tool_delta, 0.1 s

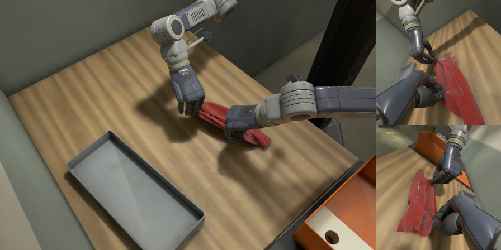R -12 691 557, 0 100 0, 44 0 -90, 0, tips 15 39 125, 22 51 126, 3 48 126, -13 47 122, -28 49 109. L 112 690 465, 0 100 1, 89 0 -46, 0, tips 17 -45 125, 26 -57 127, 7 -44 124, -12 -47 122, -28 -49 109. Base. Camera 1574, -4 81 58, 100 5 0

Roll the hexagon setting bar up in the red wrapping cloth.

R500500500500500500500t505535482i496479490m501490495r500500500l500500500 L499501500500500500500t502467482i493523490m498506496r500499500l500500500 B500500500
